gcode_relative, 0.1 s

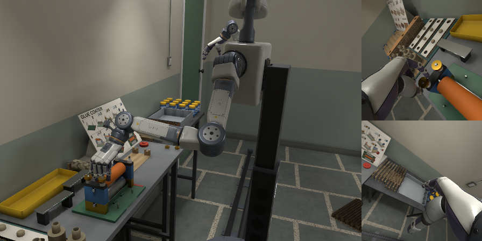R 340 -423 515, 0 0 -100, 100 0 0, 96, tips 15 -12 123, 21 106 124, 4 106 125, -13 107 122, -28 104 102. L 399 627 160, 0 0 -100, -30 -95 0, 4, tips -2 -34 124, 31 -61 125, 6 -45 69, -10 -42 62, -22 -41 56. Base. Camera -241 1412 701, 37 -88 -30, -91 -40 4

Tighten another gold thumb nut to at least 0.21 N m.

T2 G91 G1 X0.0 Y0.0 Z0.0 A0.0 B0.0 C0.0 S14.0
T2 M100 (thumb) 5.4 2.9 -0.1
T2 M100 (index) -4.9 -3.3 0.0
